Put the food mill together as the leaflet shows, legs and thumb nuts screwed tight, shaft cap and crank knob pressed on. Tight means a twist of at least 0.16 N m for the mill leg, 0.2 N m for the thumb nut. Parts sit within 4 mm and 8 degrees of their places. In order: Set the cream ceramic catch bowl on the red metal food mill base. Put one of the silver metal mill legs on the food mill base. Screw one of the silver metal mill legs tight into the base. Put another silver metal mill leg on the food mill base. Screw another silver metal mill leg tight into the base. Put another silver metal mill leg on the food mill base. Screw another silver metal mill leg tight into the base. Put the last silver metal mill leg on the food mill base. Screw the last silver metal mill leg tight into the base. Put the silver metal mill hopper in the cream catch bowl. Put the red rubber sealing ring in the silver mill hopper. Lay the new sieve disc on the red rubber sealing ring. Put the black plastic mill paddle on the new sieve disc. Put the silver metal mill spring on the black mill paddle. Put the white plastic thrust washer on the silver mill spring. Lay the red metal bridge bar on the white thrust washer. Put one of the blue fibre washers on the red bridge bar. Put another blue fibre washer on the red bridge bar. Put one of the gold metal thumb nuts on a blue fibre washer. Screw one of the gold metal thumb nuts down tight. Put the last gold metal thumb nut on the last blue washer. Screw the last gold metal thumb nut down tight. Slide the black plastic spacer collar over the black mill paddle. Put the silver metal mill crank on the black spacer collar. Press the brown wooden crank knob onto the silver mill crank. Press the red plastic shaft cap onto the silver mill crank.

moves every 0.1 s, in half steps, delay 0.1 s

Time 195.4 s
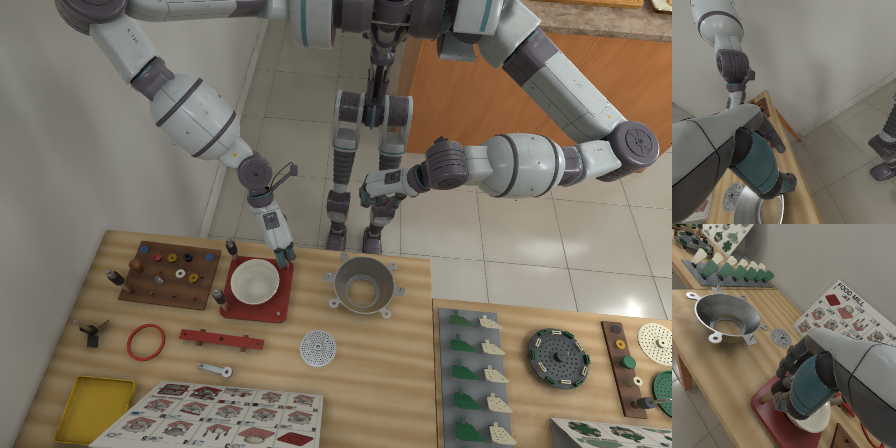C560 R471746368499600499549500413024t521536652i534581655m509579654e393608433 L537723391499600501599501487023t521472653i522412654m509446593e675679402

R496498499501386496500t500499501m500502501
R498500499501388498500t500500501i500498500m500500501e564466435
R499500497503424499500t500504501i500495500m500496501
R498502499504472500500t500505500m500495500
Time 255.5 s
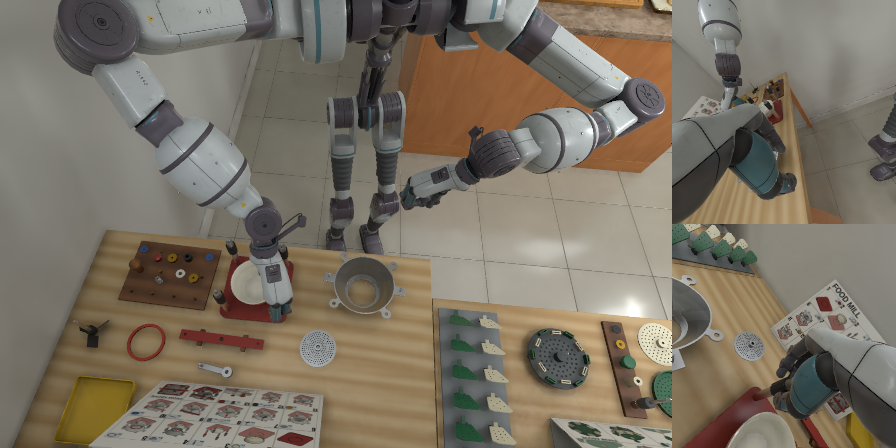C560 R469747332483598492547501412023t521536653i533581655m509579653e402610406 L565723392498600501599501514023t521472653i522412654m509446593e694679439

R495498502500412496500t500499500i500496500m500499501
R496500500501450496500i500495500m500497501
R498502499503504497500i500498500m500500501
R503500497503560499500t501505499m500500499e488522504
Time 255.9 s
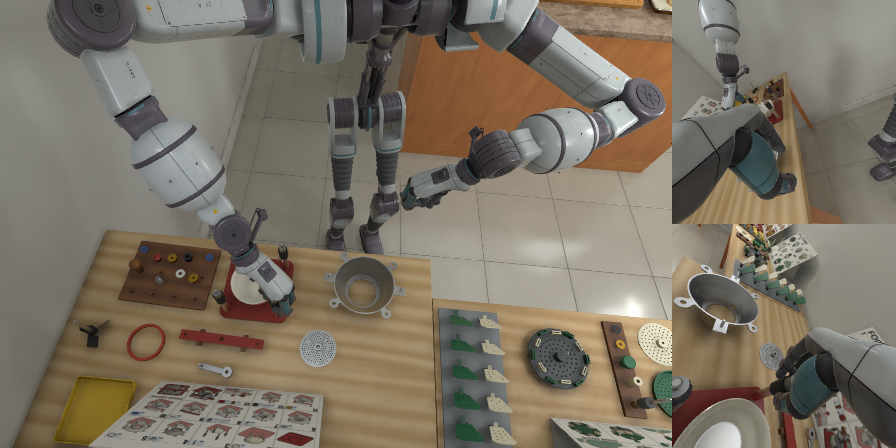C560 R469747332488598486576500435022t521535653i534578655m509578655e402607407 L565723391498600501599501514023t521472653i522412654m509446593e694679439

R504502500503596499500t501510498i499498498m500498498e486540499
R504502500500612500500t501515497i499494498m500495498e502542477
R506498496499616502500
R507500494500620504500
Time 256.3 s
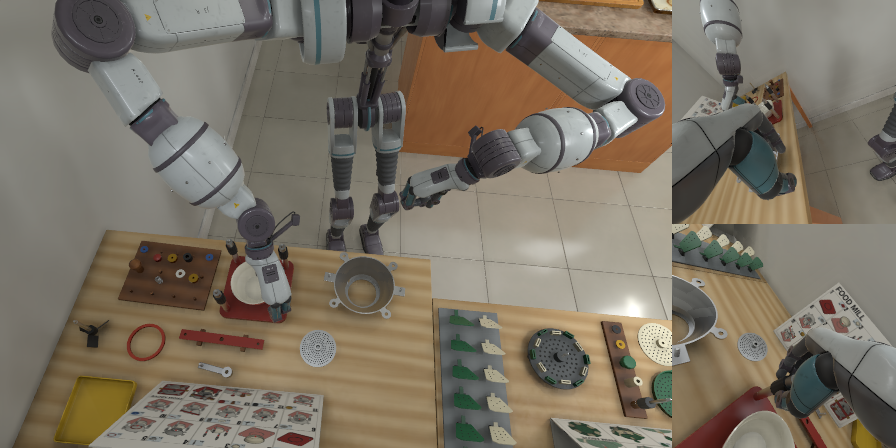C560 R469747332484599498515500401017t520539653i533577654m509576653e403614403 L564723392499600500599501514023t521472653i522412654m509446593e694679439

R505500493500624504500t503512497i499494499m500496499
R502500494500626504500t503513497m500495499e590512411
R500500494500626504500
R500500494502626505500
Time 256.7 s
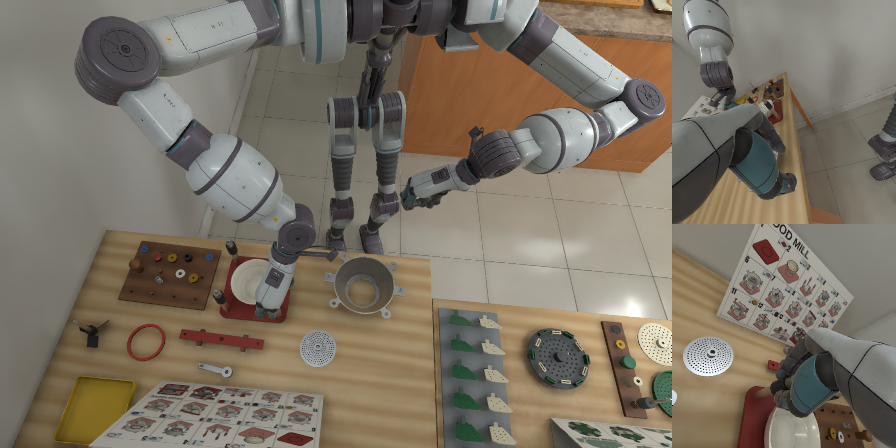C560 R469747332489599511436501424016t520539653i533577654m509576654e417617388 L565723391499600501599501514023t521472653i522412654m509446593e694679439

R498502495502626505500
R496502494503626503500
R495500496503626503500t504512497m499496498
R495500496503628503500t504511497
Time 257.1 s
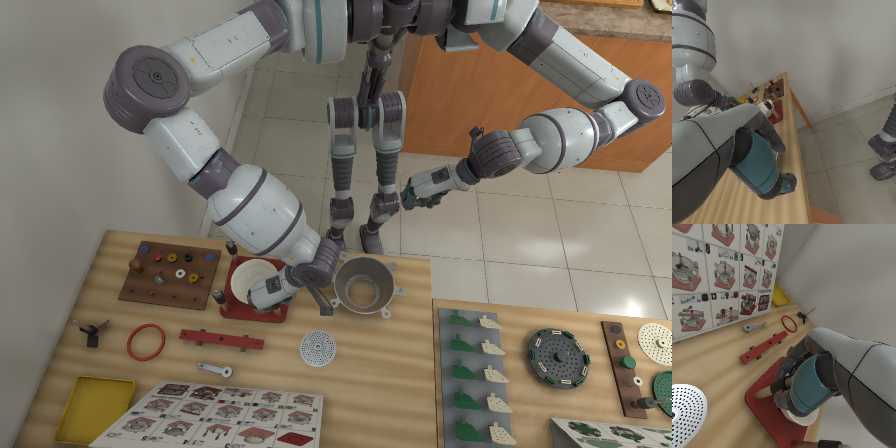C560 R469747331501599516400501500016t520539653i533577654m509576654e427623379 L565723391499600501599501514023t521472653i522412654m509446593e694679439

R494500498503620503500i500495498m500497498e508542486
R496500499504578501500
R496500499502534501500
Rt504513497i499495499m500496499
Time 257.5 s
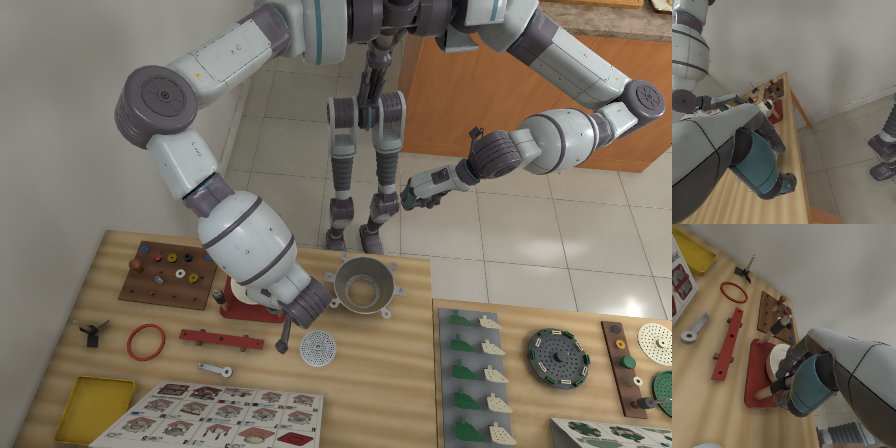C560 R468747331510599514415501553016t520539653i534577654m509576653e428628377 L565723391499600501599501514023t521472653i522412654m509446593e694679439

R499500497m499495498
R499500497502500501500
Ri499494498
hold
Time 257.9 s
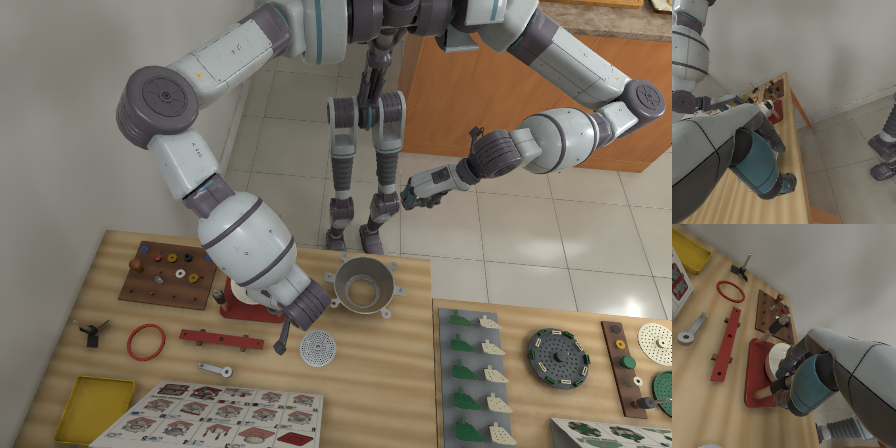C560 R469747331509598515416500554016t521540653i534577655m508576654e429628377 L565723391498600501599501514023t521472653i522412654m509446593e694679439

R496500499t502506498i499497499m500498499
R496500500500504500500t501500500i500500501m501500500e504492500
R496500499500482500500t500499500i500501500m500501500e517472496
R500500500498440499500
R504502501498404499500t501501500i500502500m500502500e505468504
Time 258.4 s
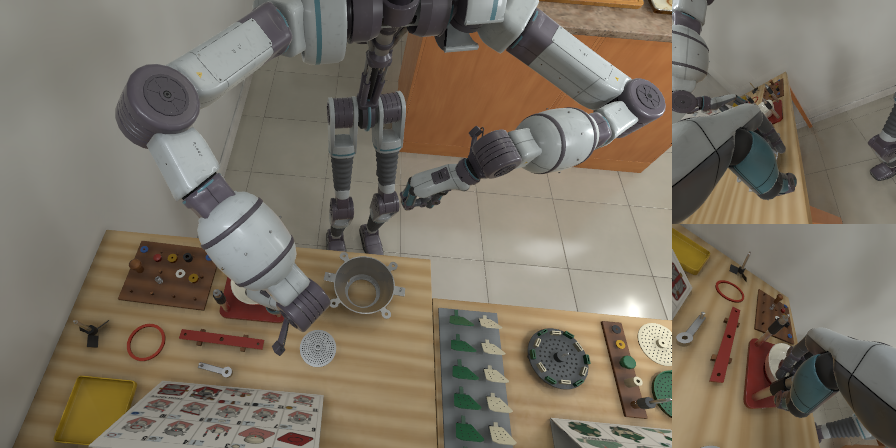C560 R468747331509598515411500547020t520537653i534578655m509577654e431624376 L565723391499600501599501514023t521472653i522412654m509446593e694679439

R506500502498390499500t501500500i500502500
R506498502498388499500t500499499i500503500m500503500e479474520
R505500504498386499500m500502500
R505500504498386499500t499499499m500501500
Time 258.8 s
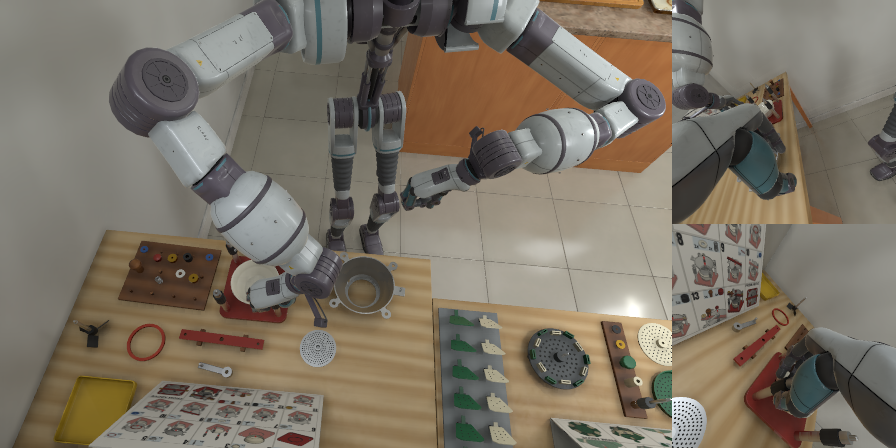C560 R469747331496598517403500474023t521536653i534580655m509579654e427618380 L565723391498600501599501514023t521472653i522412654m509446593e694679439

R505500504499388497500t500499500
R505498504497388497500
R502498505497388497500m500501501e427476566
R500498506497410497500t501502501i500497500m500498501e444476556
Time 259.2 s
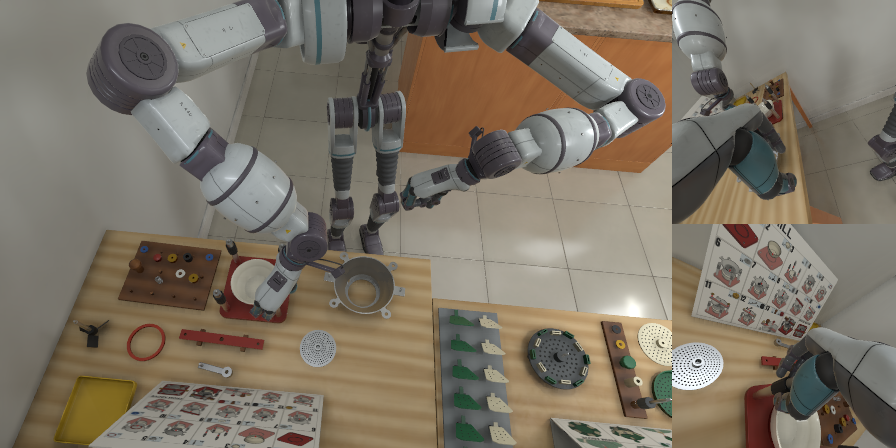C560 R469747331484598509450500413025t521535653i534581655m509580654e417613389 L565723391498600501599502514023t521472653i522412654m509446593e694679439

R499498504499450497500t500504501i500495500m500496501
R500502500499482497500m500495500
R501500496499496497500t500505500i499500500m500495500
Rt501508498i499497499m500497498
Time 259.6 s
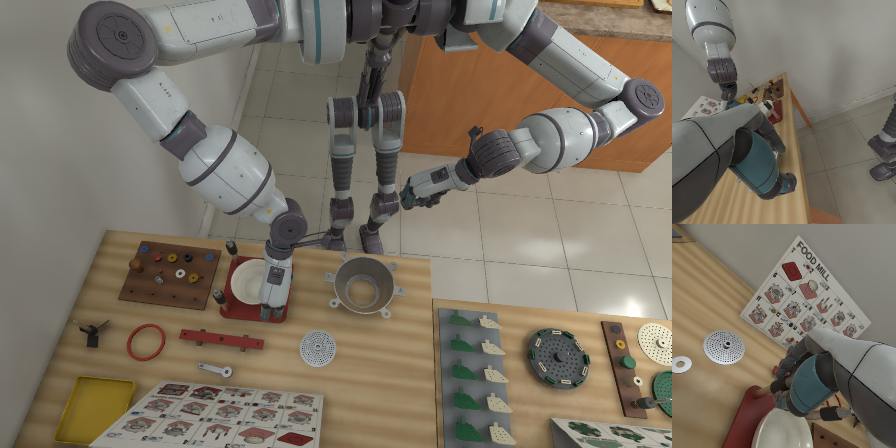C560 R469747332482598503481500402019t521537654i534578655m509577655e412611394 L565723391498600501599501514023t521472653i522412654m509446593e694679439

Rt503519494i499492497m500493496
Rt504527490i499487496m499489494
Rm499488495
R501498496500504500500t503526490i498487496m499488495
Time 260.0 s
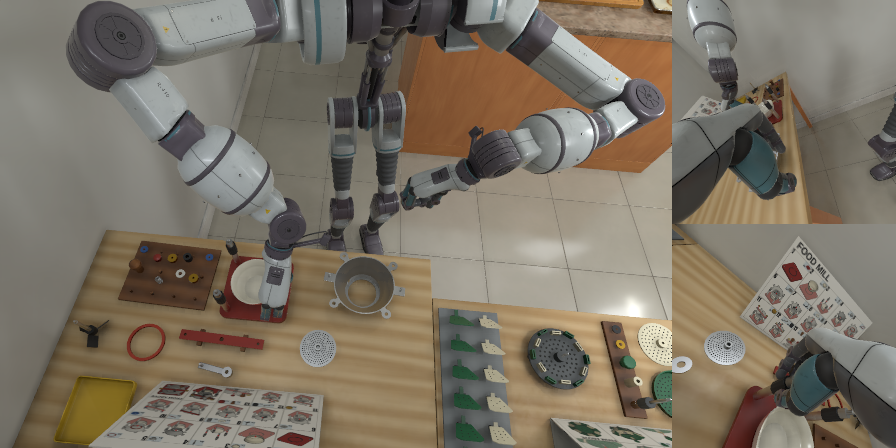C560 R469747332483599503481500402015t521541653i534577654m508576654e412611394 L565723392499600501599501514023t521472653i522412654m509446593e694679439

R501498496500510500500
R500498496500522500500
R500498496500532500500
R500498494500548500500m500489495
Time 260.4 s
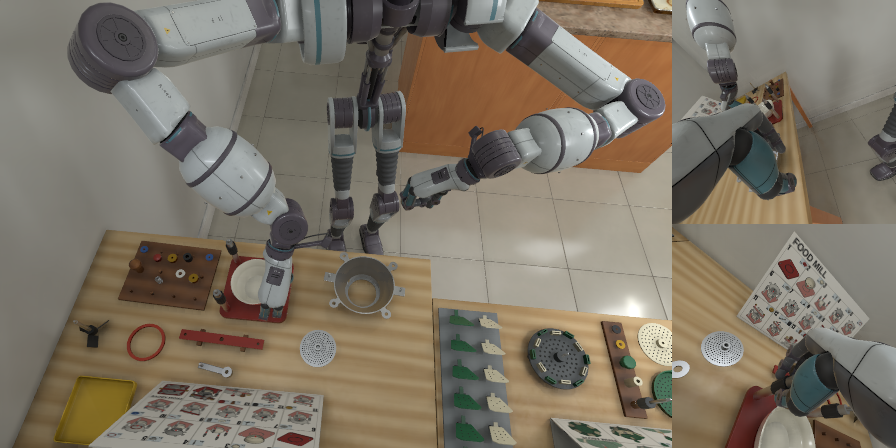C560 R469747332484599505471500404014t521540653i534576654m508575654e414612392 L565723391499600501599501514023t521472653i522412654m509446593e694679439

R498500493501564503500
R498500493501572503500
R498500493501574503500
R496500494501574503500
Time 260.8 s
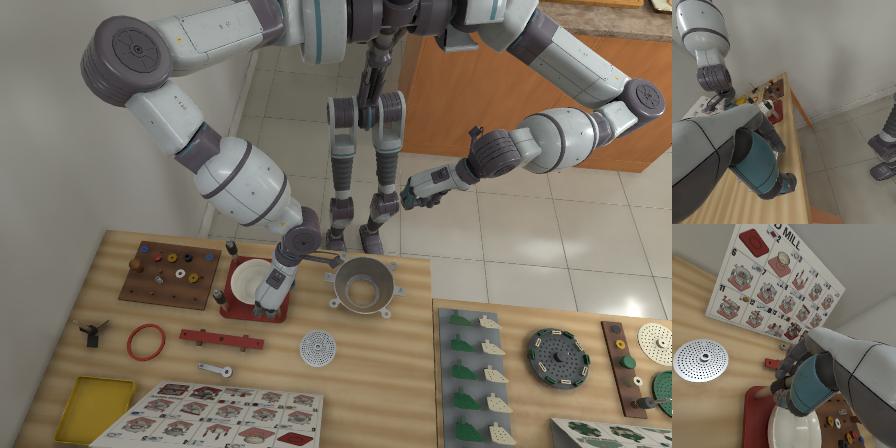C560 R469747332488599511434500425014t521540653i534576654m508575654e422614385 L565723391499600501599501514023t521472653i522412654m509446593e694679439

R496500494501574503500
R495500496501574503500t506528489
R494498498502576501500
R494498498504576501500
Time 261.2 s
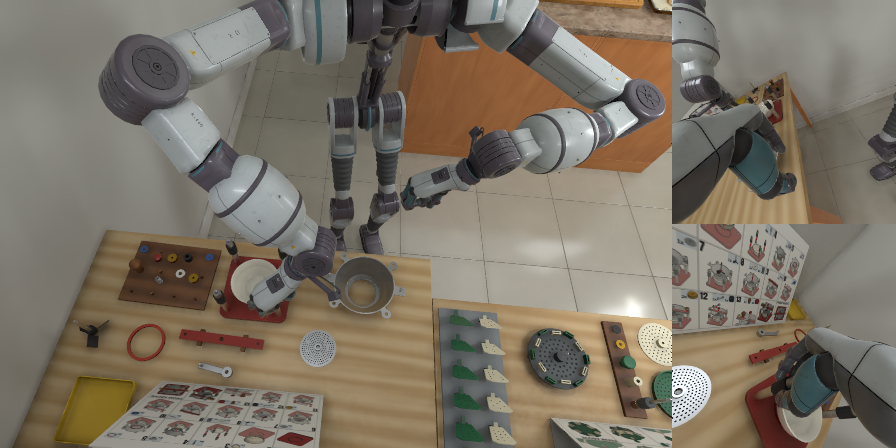C560 R469747331495599515406500466014t517540653i534573653m509575654e428618379 L565723391499600501599501514023t521472653i522412654m509446593e694679439

R494498498504576501500
R496498500504574501500t511528490i497492497
R496496500502572501500
R495496502502558501500t515528490
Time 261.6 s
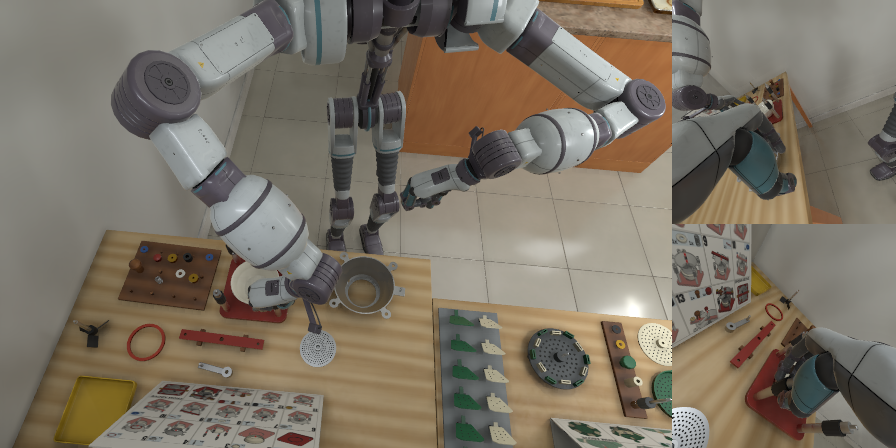C560 R468747331503599517401501516013t513540652i534572653m509576654e431622377 L565723391499600501599501514023t521472653i522412654m509446593e694679439

R500500500500484500500
Rt517528490
hold
Ri497488496
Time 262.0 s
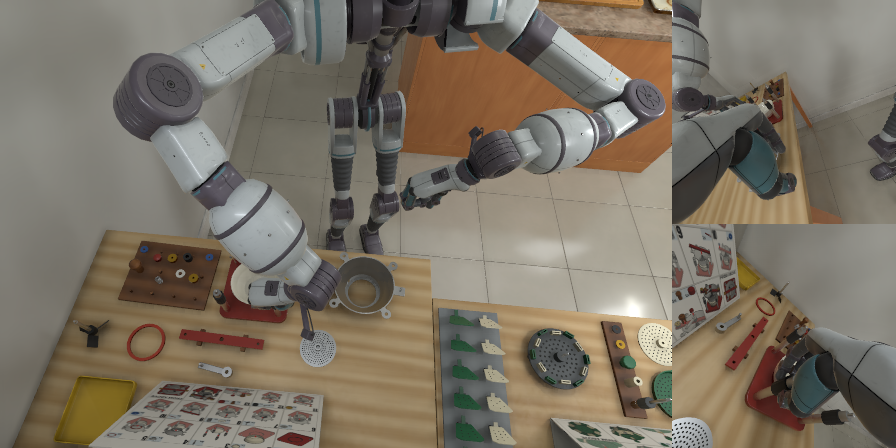C560 R469747331503599516401500514014t517541652i534575654m508576654e432621377 L565723392498600501599501514023t521472653i522412654m509446593e694679439

hold
Rt510518495i498492498m500492497
Rt503504499i500498499m500498499
Rt501500500i500501500m500501500
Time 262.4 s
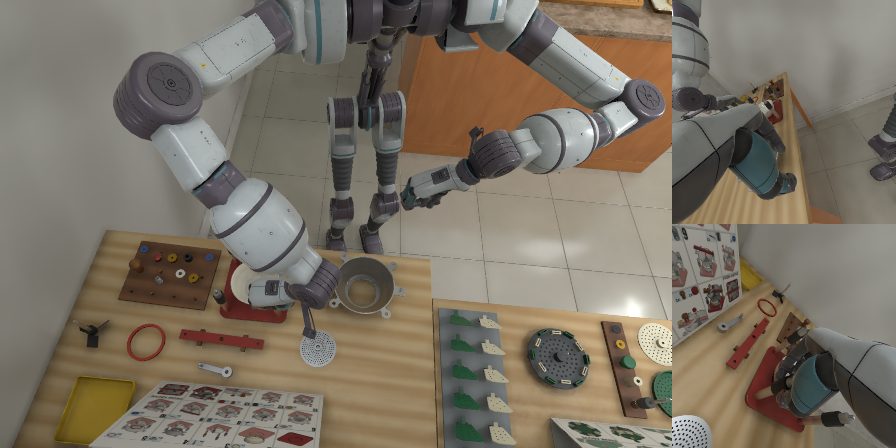C560 R469747331503599517401501514015t517540652i534575654m509576654e432621377 L565723391498600501599501514023t521472653i522412654m509446593e694679439

Rt501500500i500501500
R498500499t501500500i500501500m500501500
Ri500502500m500501500
Rt501498499i500504500m500504500
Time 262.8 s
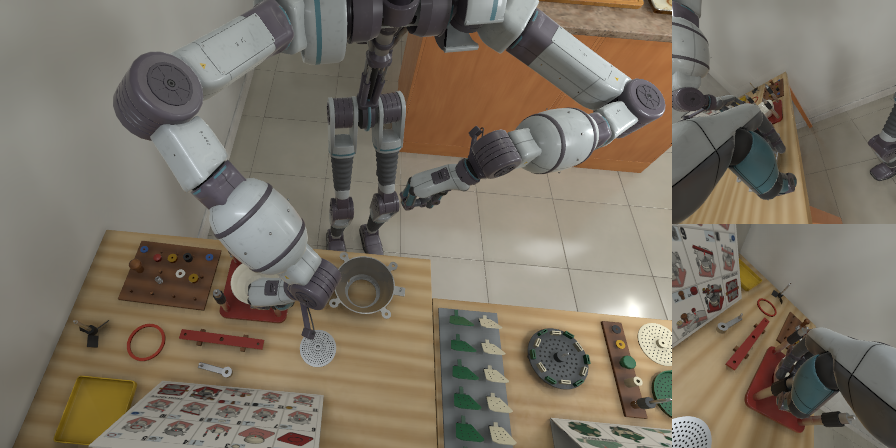C560 R468747331503599517401501515019t516537653i534577654m508577654e432621377 L565723391498600501599501514023t521472653i522412654m509446593e694679439

Rt503494500i500507501m500507500
Rt505493500m500505500
Rt504496501i500503501
R500492500t502499501
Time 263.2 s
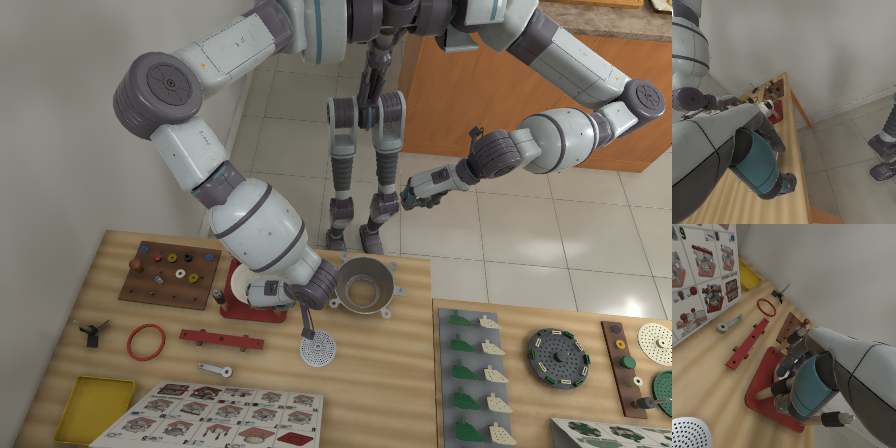C560 R468747331503599517401500515031t520531653i534583655m509583654e432621377 L565723391499600501599501514023t521472653i522412654m509446593e694679439

R500466500t501501501
R501442498e482472519
R501428498
R499436502
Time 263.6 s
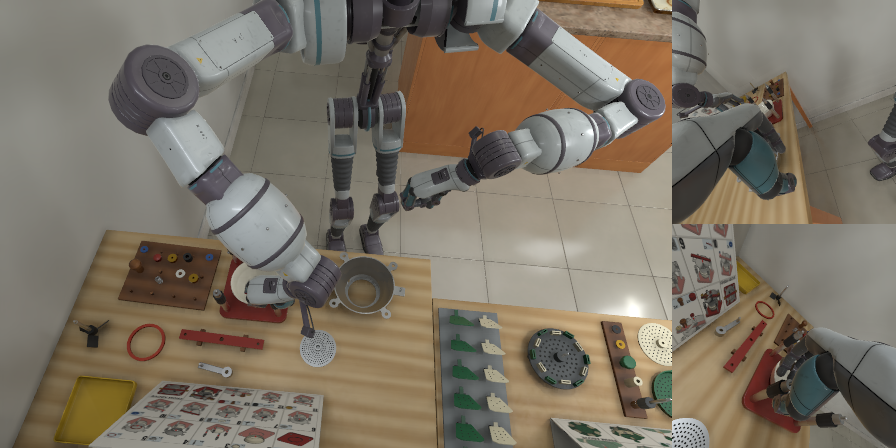C560 R468739331503599516401501515031t521532654i534583655m509583654e429616380 L565723391498600501599501514023t521472653i522412654m509446593e694679439

R499454502
R500474500
hold
hold
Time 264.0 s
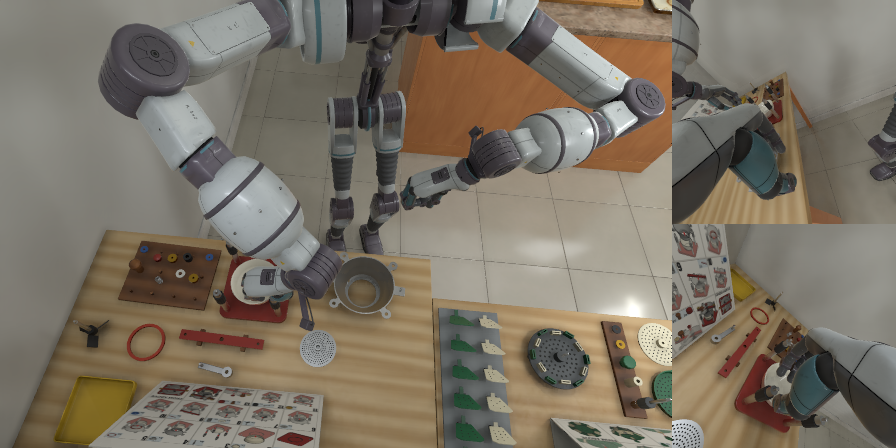C560 R468731331503599516401501515031t521532654i534583655m509583654e428613381 L565723392498600501599501514023t521472653i522412654m509446593e694679439

hold
hold
hold
B500500505
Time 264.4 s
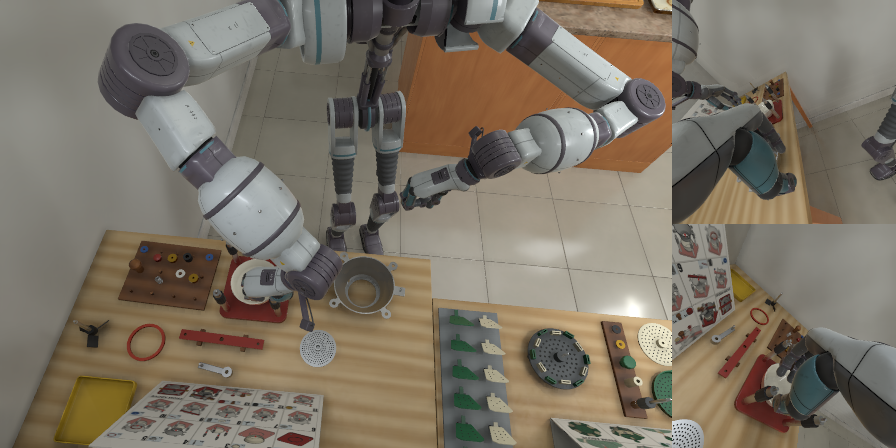C560 R468731331503599517401501515031t521532654i534583655m509583654e428613381 L565723391499600501599501514023t521472653i522412654m509446593e694679439

B500500516
B500500532
B499500548
B499500560
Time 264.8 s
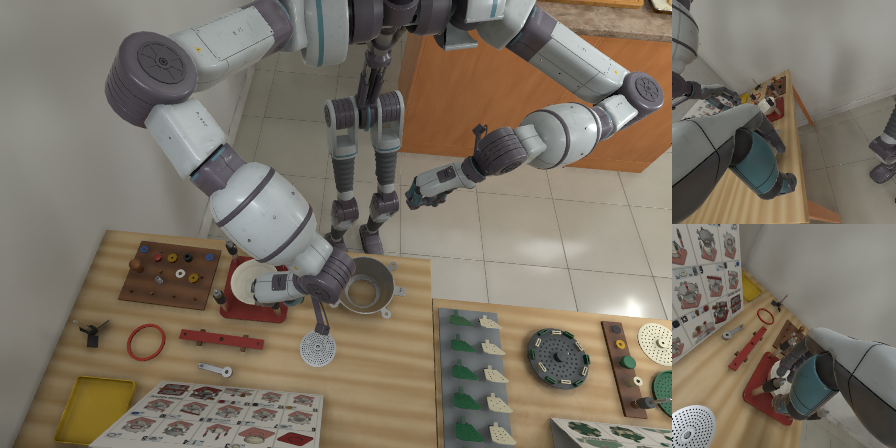C560 R481731326502599517400501507031t521532654i534583655m509583654e436613373 L572723393499600501598501522023t521472653i522412654m509446593e698679451

B499500570
B499500576
B499500579
B499500577
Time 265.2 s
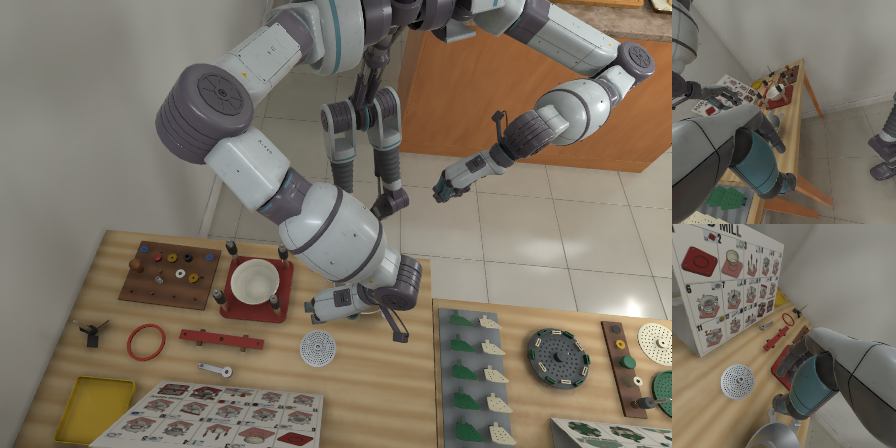C560 R516731318498599517401501487031t521532654i534583655m509583654e463613355 L592723402498600500591501541023t521472653i522412654m509446593e703679484

B499500572
B499500565
B499500554
B499500541
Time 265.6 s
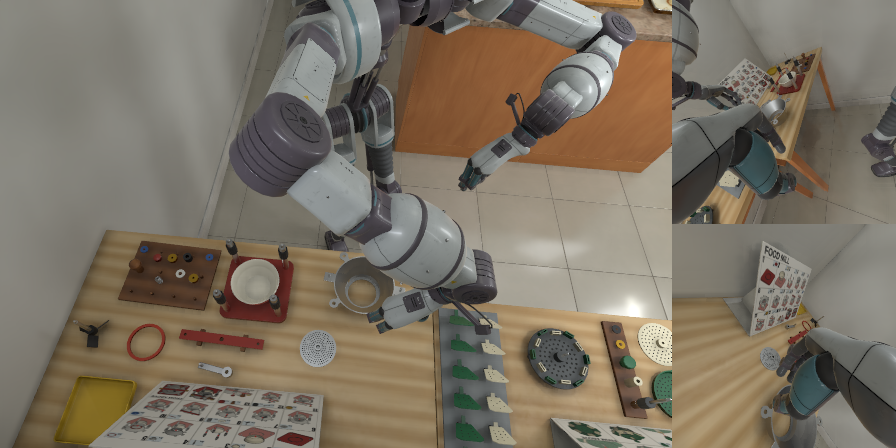C560 R549731317495599516405500469031t521532654i534583655m509583654e490613343 L608723414498600500582502557023t521472653i522412654m509446593e702679515

B500500525
R496500499
hold
hold
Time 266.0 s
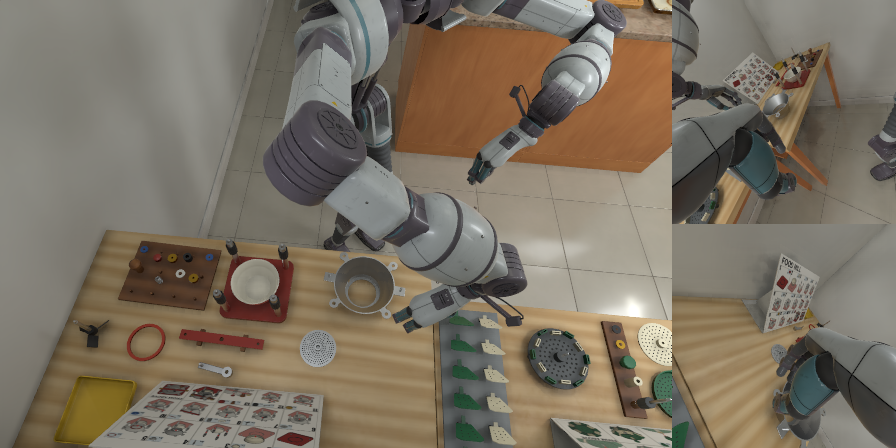C560 R557731317494599516407500464031t521532654i534583655m509583654e497613341 L611723417498600500579502561023t521472653i522412654m509446593e701679522

hold
hold
hold
hold
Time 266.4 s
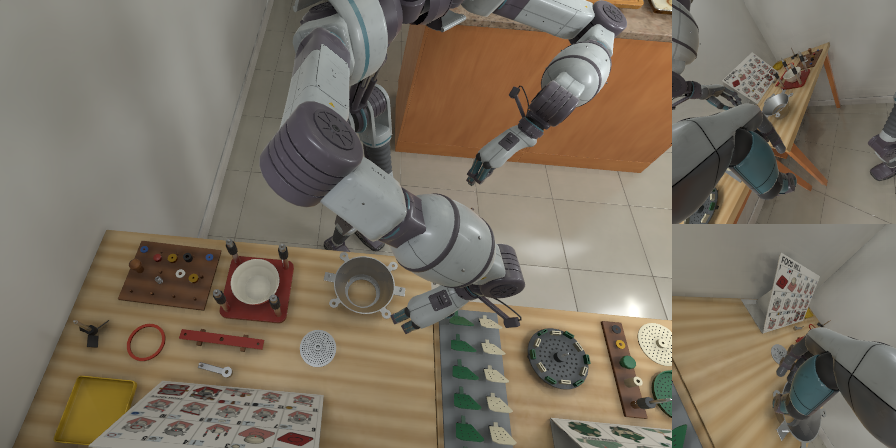C560 R557731317495599516406501465031t521532654i534583655m509583654e497613341 L611723417498600500579501561023t521472653i522412654m509446593e701679522

hold
hold
R503476493499490497500i500501500m501501501
R506448485498480493500
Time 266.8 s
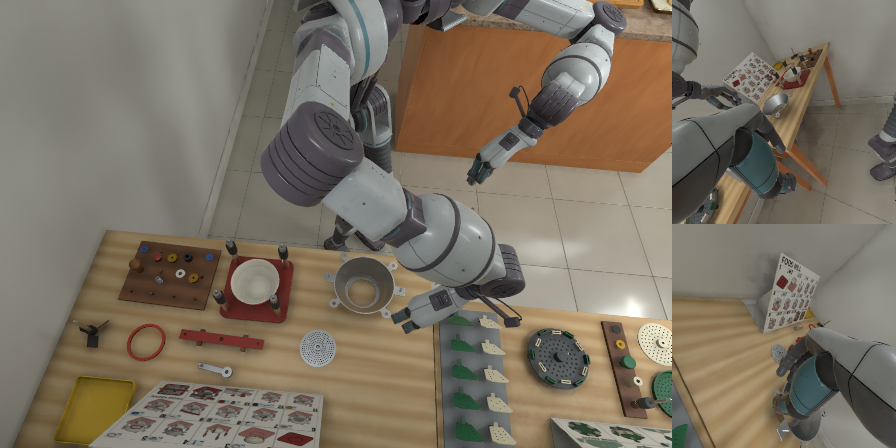C560 R557730317494599516407501463031t521532654i534584655m509583654e496612341 L611724417498600500579501561023t521472653i522412654m509446593e701679522

R509418476500472489500m500501500
R505408472500466489500
R490408470501464487500
R472424474501462487500e400484526
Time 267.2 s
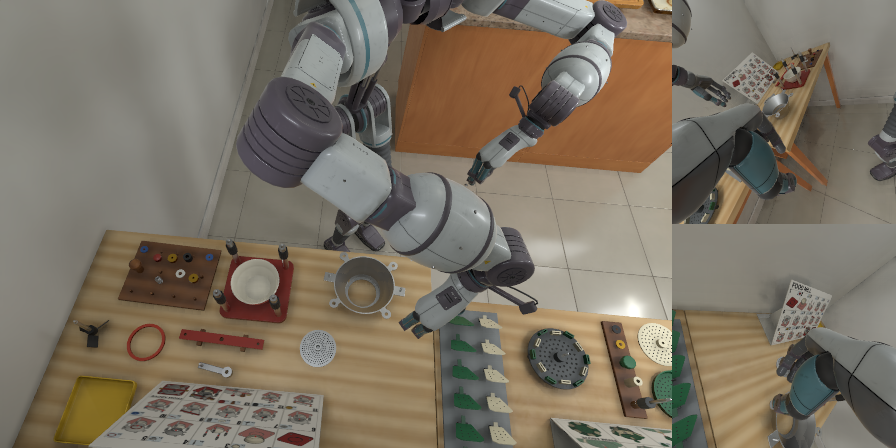C560 R558713311498599515418507443032t521532654i534584655m509584654e485603346 L611723417498600500579502561023t521472653i522412654m509446593e701679522

R448478491501462486500
R432534510501462486500
R426572525503464486500
R432578532504464489500
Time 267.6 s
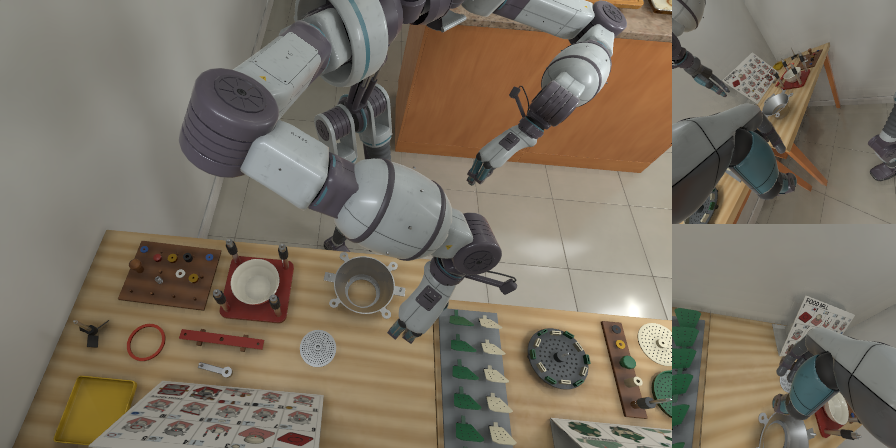C560 R546715312503599517437515424032t521532654i534584655m509584654e461609350 L611723417498600500579502561023t521472653i522412654m509446593e701679522

R437580536504464489500
R439578541505462487500
R440576543505464487500
R443572542507466488500
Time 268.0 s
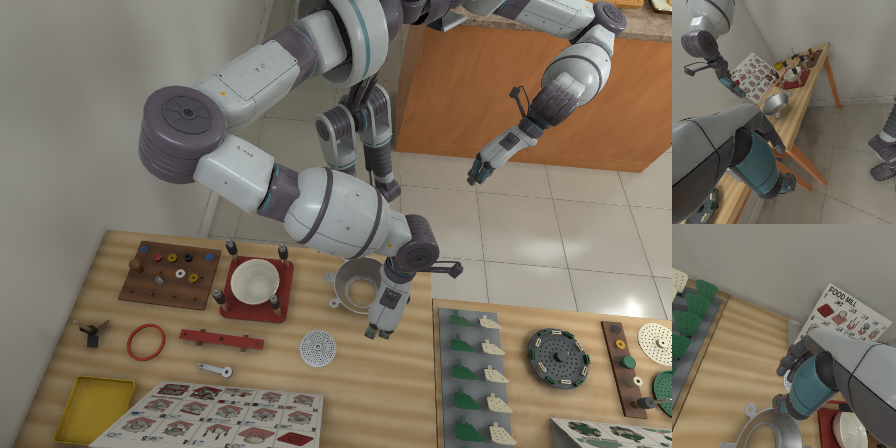C560 R534731320505598522460522411032t521532654i534584655m509584654e440623357 L612723417498600500579502561023t521472653i522412654m509446593e701679522

R449564538506470490500
R460550532505474491500
R474534524504482495500
R483520515503490497500
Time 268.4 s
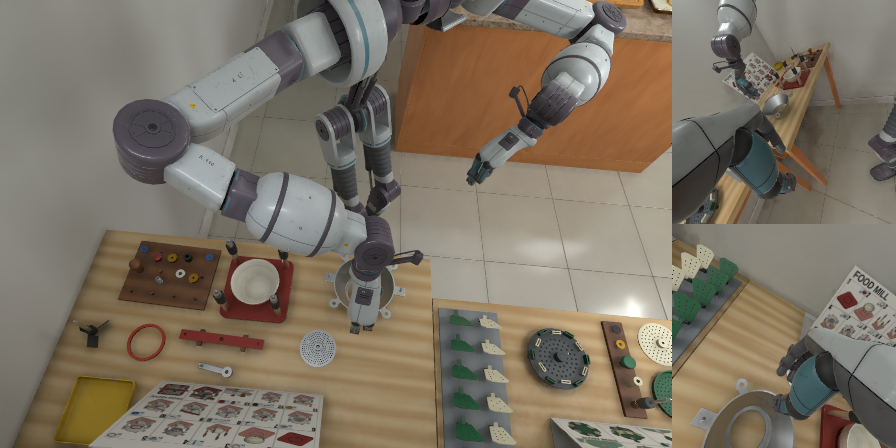C560 R526742327506596527478527406032t521532654i534584655m509584654e425637366 L611723417498600500579501561023t521472653i522412654m509446593e701679522

R493508506501496498500
R497502501
hold
hold
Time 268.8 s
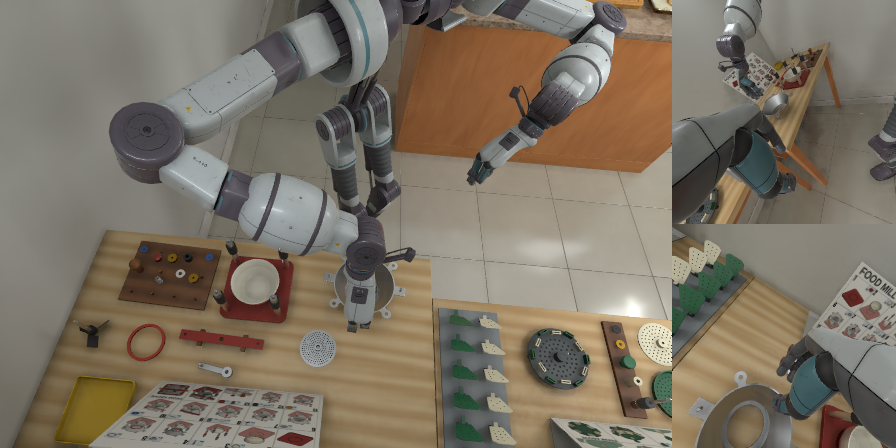C560 R525743328506596527480528406032t521532654i534584655m509584654e423640368 L611723417498600500579501561023t521472653i522412654m509446593e701679522

hold
R502524501
R501546503
R503562503e539484470
R503564503
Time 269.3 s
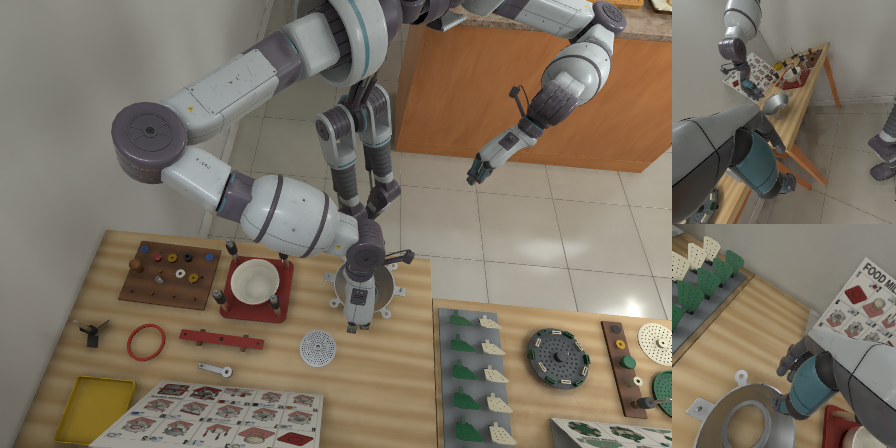C560 R525749328506596527480528406032t521532654i534584655m509584654e427637364 L611723417498600500579501561023t521472653i522412654m509446593e701679522

R503564508
R504560512500500500500
R505554519
R506550524
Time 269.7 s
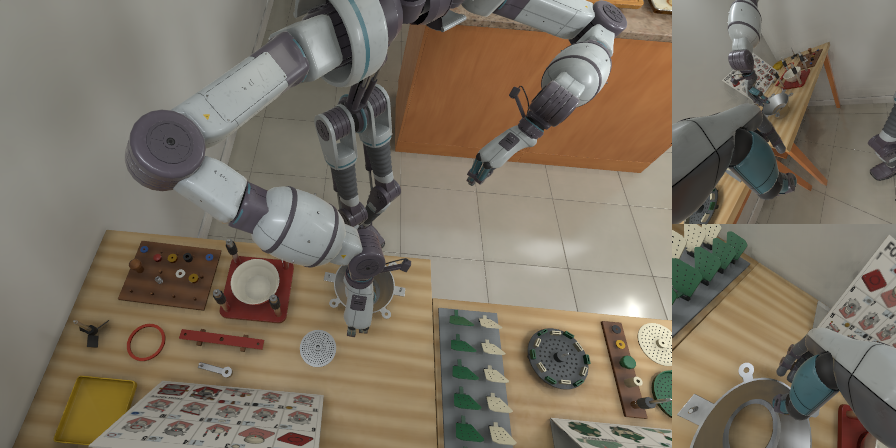C560 R526761330505596527480528406032t521532654i534584655m509584654e436635358 L611723417498600500579501561023t521472653i522412654m509446593e701679522

R504548527500502500500
R505542526
R505532519
R504522512e525498486
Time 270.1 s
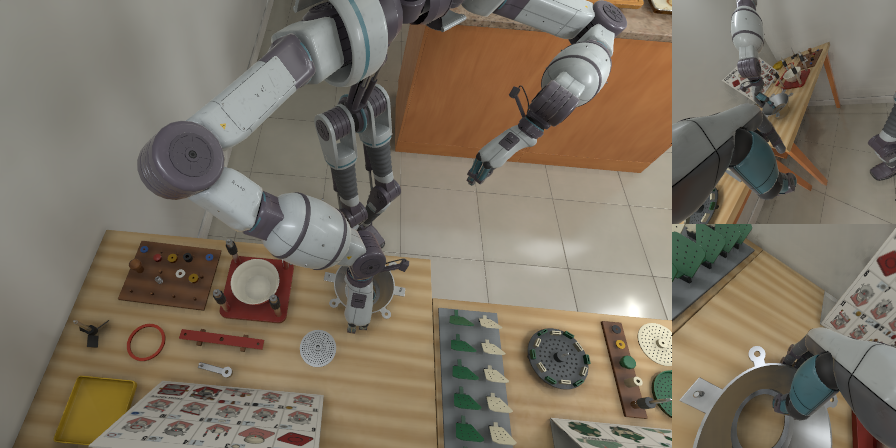C560 R527770335505596527480528406032t521532654i534584655m509584654e443636353 L611723417498600500579501561023t521472653i522412654m509446593e701679522

R502510507e516494491
hold
hold
R498500499
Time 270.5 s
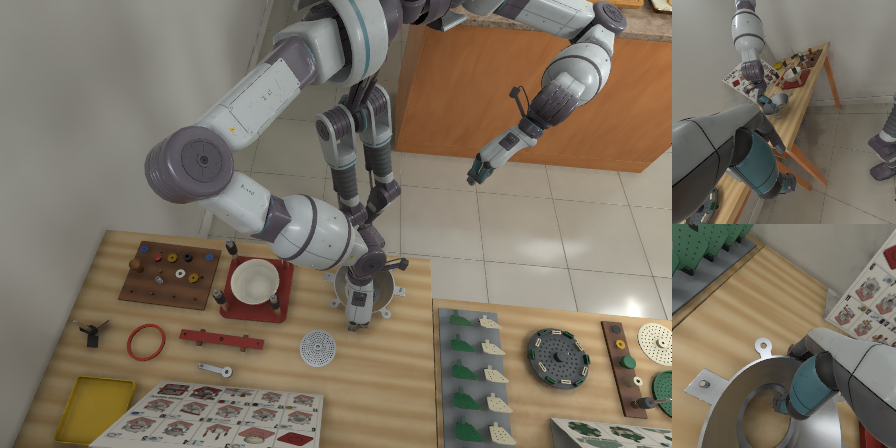C560 R527772336505596527480528406032t521532654i534584655m509584654e445635352 L611723417498600500579501561023t521472653i522412654m509446593e701679522

hold
hold
hold
R500504500
R500506500500498500500
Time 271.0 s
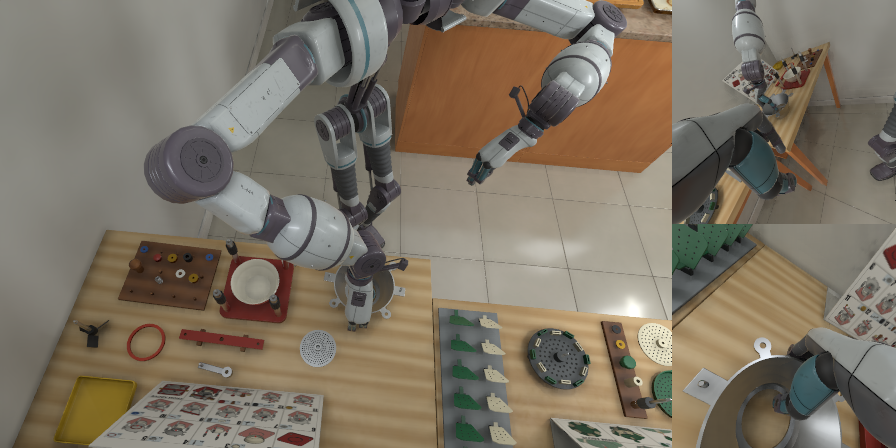C560 R527772336505596527480528406032t521532654i534584655m509584654e445635352 L611723417498600500579501561023t521472653i522412654m509446593e701679522

R500510500
R500510500
R500506500i500501500
hold
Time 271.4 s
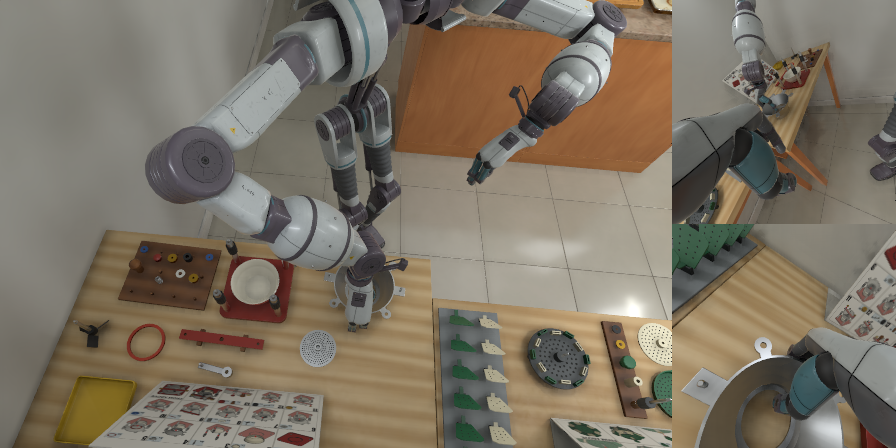C560 R527773336505596526480527406031t521532654i533582654m509584654e445635352 L611723417498600500579501561023t521472653i522412654m509446593e701679522

Ri500502500
Ri500503501
hold
Ri501503501
R499504502i501504501
Rt500505499i501498500m500497500
R500502500t500506499i500496500m500495500
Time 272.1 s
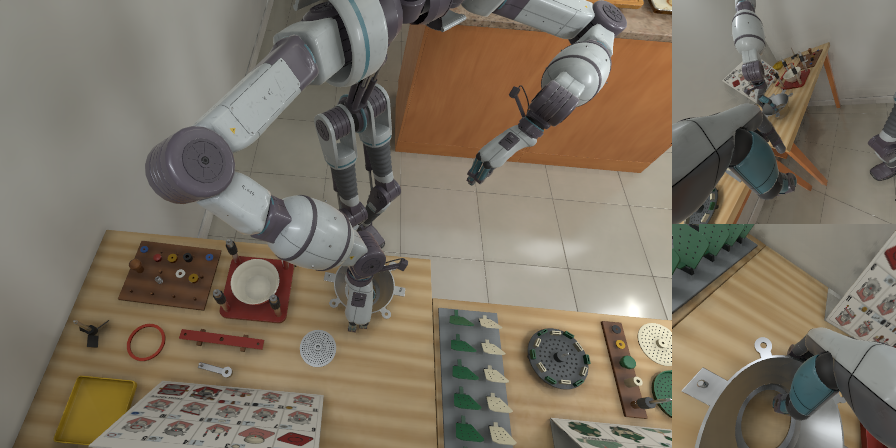C560 R527773336505596527480527406030t521533654i534583654m509584654e445635352 L611723417498600500579501561023t521472653i522412654m509446593e701679522

Rt500506500
R500500500i500496500m500495500
Rt500503500i500496500m500495500
Rt500504500i500496500m500495500
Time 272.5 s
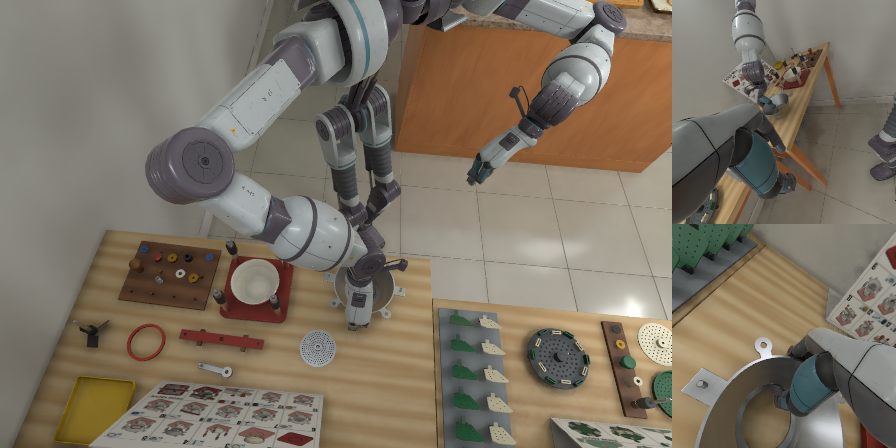C560 R527773336505596527480528406018t521539653i534577654m509577654e445635352 L611723417498600500579501561023t521472653i522412654m509446593e701679522

Rt500505500i500496500m500495500
Ri500496500m500495500
Rt500505500i500496500m500495500
Rt500505500i500496500m500495500
